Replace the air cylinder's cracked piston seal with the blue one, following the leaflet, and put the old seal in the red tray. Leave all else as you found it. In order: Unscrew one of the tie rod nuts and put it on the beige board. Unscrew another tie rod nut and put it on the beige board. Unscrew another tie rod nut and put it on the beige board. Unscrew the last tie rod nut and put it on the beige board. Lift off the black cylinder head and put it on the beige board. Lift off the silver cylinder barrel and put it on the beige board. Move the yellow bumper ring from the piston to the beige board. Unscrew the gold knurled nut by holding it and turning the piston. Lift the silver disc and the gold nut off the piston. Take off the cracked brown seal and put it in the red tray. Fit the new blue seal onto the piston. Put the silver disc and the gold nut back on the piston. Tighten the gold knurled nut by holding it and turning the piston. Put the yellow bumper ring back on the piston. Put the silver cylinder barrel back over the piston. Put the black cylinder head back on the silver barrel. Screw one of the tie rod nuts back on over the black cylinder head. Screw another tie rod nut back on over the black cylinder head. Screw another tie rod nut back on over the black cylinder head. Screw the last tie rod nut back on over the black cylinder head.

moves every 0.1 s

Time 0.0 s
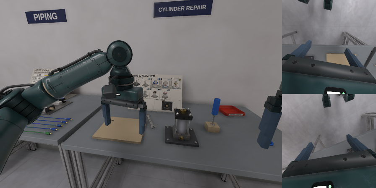C519 R569541293501600500408500539110e615519243 L484554333500600500408500539110e417533325 E523518

hold
R500498500 L500498500
R500492500e500492500 L500492500e500492500
R500484500e500483500 L500484500e500483500
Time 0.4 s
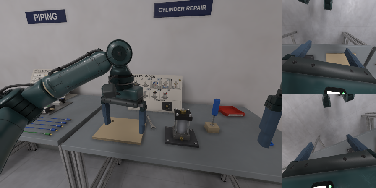C519 R569540293500600500408500539110e615520243 L484554333500600500408500539110e417534324 E523518

R500476500e500477500 L500476500e500477500
R500472500e499475501 L500472500e502475500
R500473500e499476501 L500473500e501476500
R500476500e499477500 L500476500e500477500
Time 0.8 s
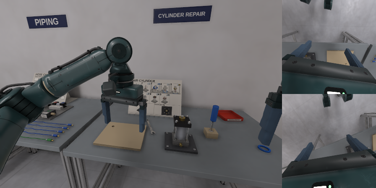C519 R569539293500600501408500539110e614519243 L484553333500600500408500539110e418533325 E523518

R500480500e500479500 L500480500e500479500
R500479500e500478500 L500479500e500479500
R500480500e501479500 L500480500e500479500
R500480500e501479499 L500480500e499479500
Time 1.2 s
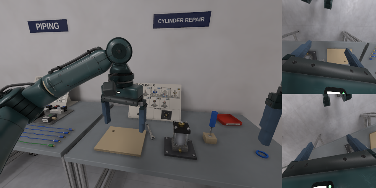C519 R569539293500600500408500539110e614520243 L484553333500600500408500539110e418534325 E523518

R500485500e502481499 L500485500e498481500
R500492500 L500492500
hold
hold
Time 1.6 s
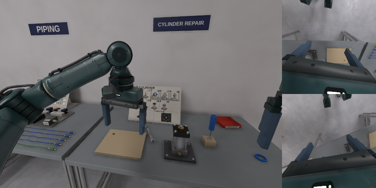C519 R569541293501600500408500539110e615519243 L484555333500600500408500539110e417533325 E523518

hold
hold
hold
R500500500 B505499502
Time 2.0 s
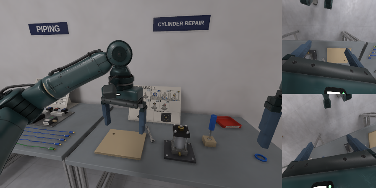C519 R569541293501600500408500539110e615519243 L484554333500600500408500539110e417533325 E523518

B515496507
B527492514
B539488520
B550485524
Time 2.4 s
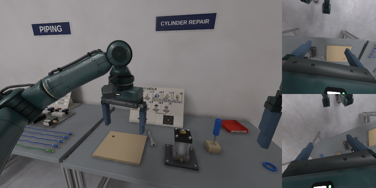C518 R569540293501600501408500539110e613519240 L484554333500600500408500539110e417533324 E523518

B557483527
B562482530
B564482532
B564483531
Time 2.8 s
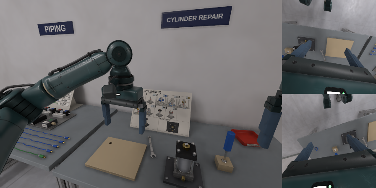C519 R569541293500600500408500539110e613519239 L484554333500600500408500539110e416533323 E523518

B560484529
B554485527
B545487523
B535489518
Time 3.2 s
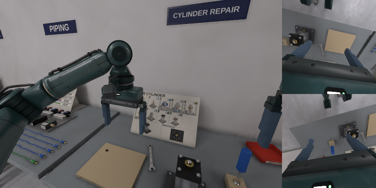C519 R569541293500600500408500539110e613519240 L484554333500600500408500539110e417533323 E523518

B524493512
B512496506
hold
hold
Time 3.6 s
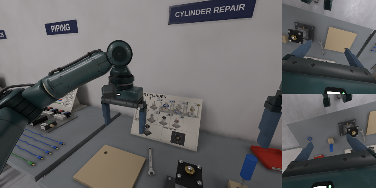C519 R569541293500600500408500539110e615519243 L484554333500600500408500539110e417533325 E523518

hold
hold
hold
hold
E499501
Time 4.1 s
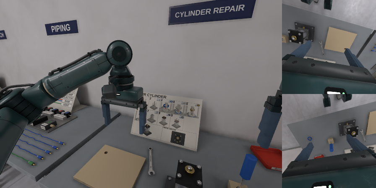C519 R569541293501600500408500539110e615519243 L484554333500600500408500539110e417533325 E523518

E486513
E459536
E431561
E416574
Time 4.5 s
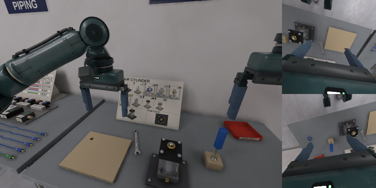C527 R557537305500600501403500523110e610516263 L466551330500600500403500522110e402530310 E513527

E424567
E450544
hold
hold
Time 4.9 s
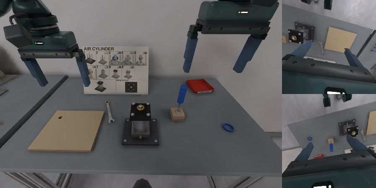C538 R539533317500600501400500501110e600511288 L445547322500600500400500501110e386525289 E500538

hold
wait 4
R498501499500500501500
R495501498499499503500
R492502496498498506500
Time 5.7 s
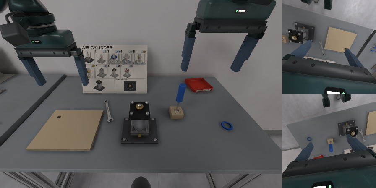C538 R537533317499600500400499500110e600512289 L444547322500600500400500500110e386525289 E500538

R488503494496497509500e505502497
R484503492495496512500e506502496
R479502490495496515500e507504496
R475501488494496518500e508506496
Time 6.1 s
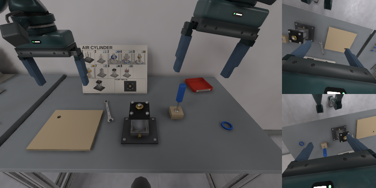C538 R531534314482598494402482496110e602513288 L444547322500600500400500500110e386525289 E500538

R472497485492496521500e510507495
R470493484491497524500e511508494
R469488483491499527500e512510493
R468482483489500529500e513511492
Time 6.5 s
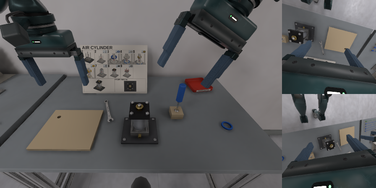C538 R518532308452586482413450496110e606516286 L444547322500600500400500500110e386525289 E500538

R469474485488502531500e512510492
R471467489487505533500e513511491
R475461494486508534500e514513490
R480456501485510534500e513513490
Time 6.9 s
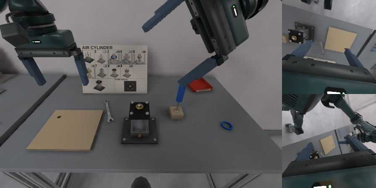C538 R507519303418551474445418512110e611520282 L444547322500600500400500501110e386525289 E500538

R486453509484513533500e513510488
R494453519482517532500e513511487
R503455528481520531500e513511486
R512461538479523529500e514514485
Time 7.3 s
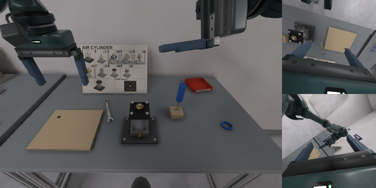C538 R503500310401504488492409541110e616525277 L444546322500600500400500500110e386525289 E500538

R520469546477526526500e512512485
R527481551476527523500e512511484
R533493554475528520500e512512484
R538507555474528516500e511511484
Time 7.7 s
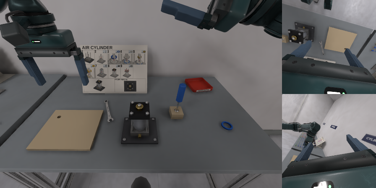C538 R514492330408473530540433562110e621529270 L444546322500600500400500501110e386525289 E500538

R542521551473527512500
R544533546471527509500
R544542538471526506500e508507484
R543550530471524503500e507507485
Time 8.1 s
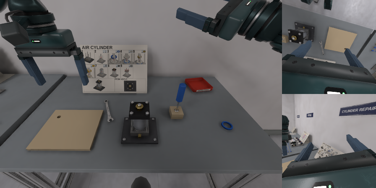C538 R532504348432482571572466561110e625533264 L444546322500600500400500500110e386525289 E500538

R541556521471521500500e507508485
R537557511472518499500e506507486
R533558503473516498500
R530555496474514497500
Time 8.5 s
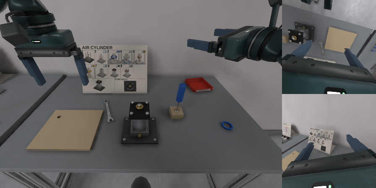C538 R548527354454515587587489548110e628536257 L444546322500600500400500500110e386525289 E500538

R526551491476511496500
R521545487479509496500
R518540486481507496500
R515533486484506497500
